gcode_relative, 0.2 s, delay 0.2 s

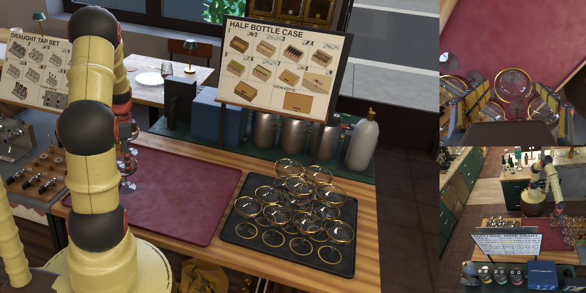R 523 169 127, 0 0 -100, -82 -57 0, 110. Camera -522 -349 944, 83 14 -54, 21 -98 7

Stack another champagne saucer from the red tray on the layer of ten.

G91 G1 X-0.7 Y0.2 Z-2.0 A0.0 B0.0 C0.0 S88.8
